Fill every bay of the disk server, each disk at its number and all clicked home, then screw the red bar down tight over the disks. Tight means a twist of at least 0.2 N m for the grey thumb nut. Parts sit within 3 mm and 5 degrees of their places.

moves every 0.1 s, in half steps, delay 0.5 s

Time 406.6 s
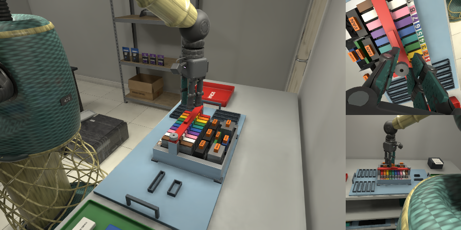C531 R515580409500600500452500588025e430465347

R511526520501486498500
R504524509
R500516500
R500506500500500500500
hold
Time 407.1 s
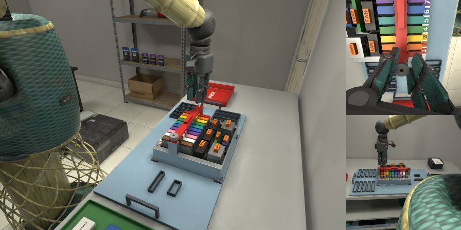C531 R521581420499600500425500567025e438472350

hold
R498498500
R499500502e501504498
R499500504e504506499
R499502504
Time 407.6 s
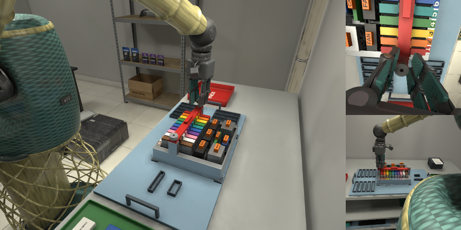C531 R523586423500600500421500562025e442474352

R499502502
hold
R500502500
R500504500
hold
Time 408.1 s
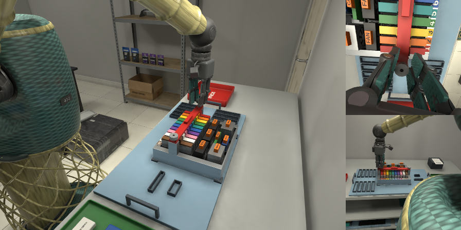C531 R522586423500600500421500562025e442475352

R499502502
R499502502
R500504500
hold
R500504500499500502500
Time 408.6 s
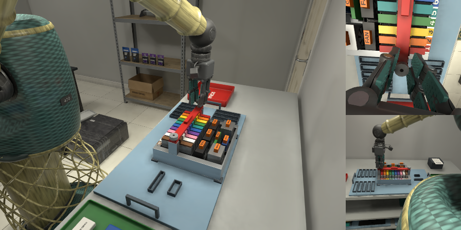C531 R522587423500600500421500562025e442475352

R498504500
R498504500500500500500
R498504500
R498498500
hold
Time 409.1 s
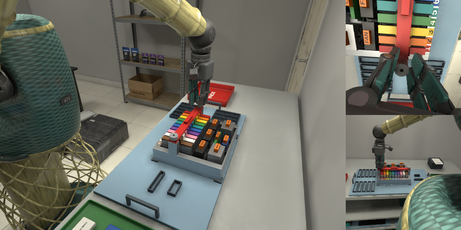C531 R522588424500600500421500562025e442475352

hold
hold
hold
hold
hold
R498500500
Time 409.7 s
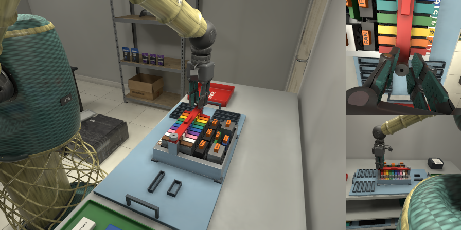C531 R522589423500600500421500562025e443476352

R498502500
R498504500
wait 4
R498504500500504500500
R496502501500518500500
R497502503499530502500
R497504503499536502500
R497504503500538500500
R497504503500538500500
R497502503500536502500
R497504503500536502500
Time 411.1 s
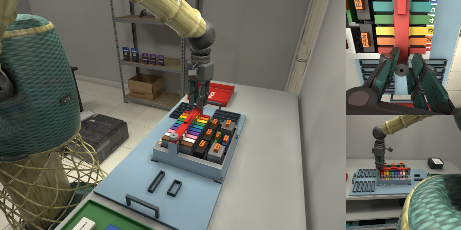C531 R522589424500600500430500571025e442474355

R497504503498538500500
R497504505498538500500
R497502505500536502500
R499504504500536502500
R499504504500538500500
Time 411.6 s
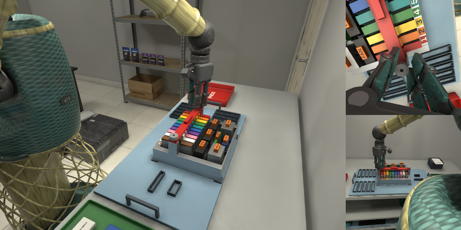C531 R522589424500600500455500589025e440470360

R499502504500538500500
R499502504500536500500
R499504504500536500500
R499504504500536502500
R499504504500536502500
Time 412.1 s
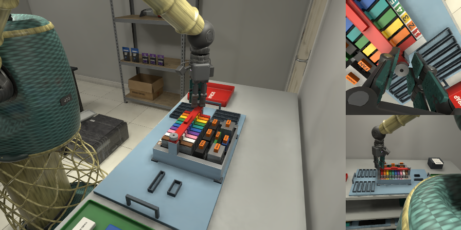C531 R522589425500600500489500599025e438466369

R499502504500538500500
R499502504500536500500
R501504504500536500500
R501504504500536500500
R501502504500538502500
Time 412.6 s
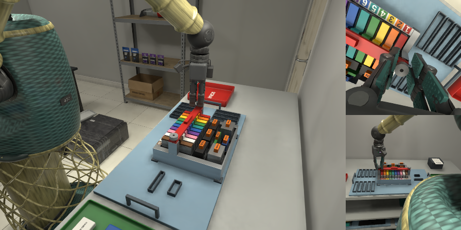C531 R522589426500600501523500597025e435463377

R501502504500538502500
R501504504500536500500
R501504504500536500500
R501502504500536500500
R501504504500536500500
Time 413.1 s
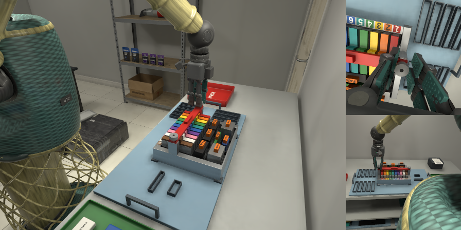C531 R522589427500600501555500584025e433461386

R501504504500532500500
R500504502500518500500
hold
hold
R500500500
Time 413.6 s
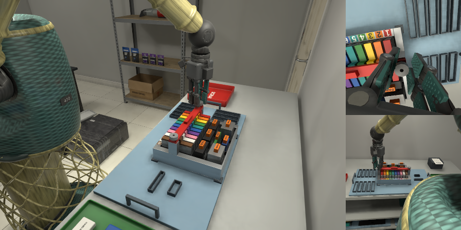C531 R523589428500600501582499557025e431459397

hold
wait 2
R500500500500500500515
R500500500500500500511
hold
hold
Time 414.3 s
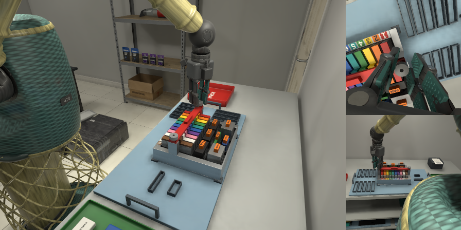C531 R523589428500600501587500550025e431459399

R500500500500498500500
R502502500500486500500
R503504497498474500500
R502502493498470500500
R502500493500470500500
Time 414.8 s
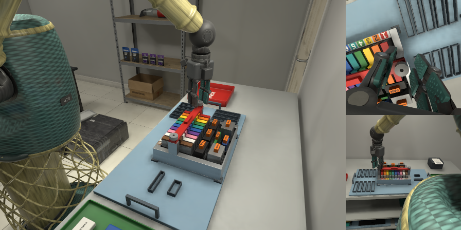C531 R523589428500600501587500550036e431459399

R502500493500468500500
R505502495500464500500
R503502497500448500500
R501500498500428500500e518514440
R500498498500418500500e518518432
